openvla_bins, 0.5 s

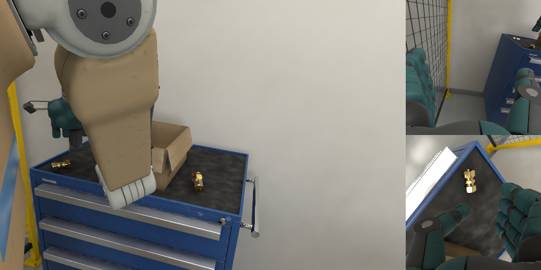R -413 27 776, -33 73 60, -43 -68 59, 52, tips 0 -19 179, 43 58 184, 14 58 184, -14 58 184, -43 58 184. L -919 143 472, 22 -23 95, 97 -1 -22, 156, tips 0 97 180, 43 -93 183, 14 -93 183, -14 -93 183, -43 -93 183. Camera 1381, 11 -94 -32

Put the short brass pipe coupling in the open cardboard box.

121 131 128 131 157 170 110 128 119 129 128 128 128 128 128 128 128 128 128 128 128 128 128 128 128 128 128 128 255 128 128 128 128 128 128 128 128 128 128 128 128 128 128 128
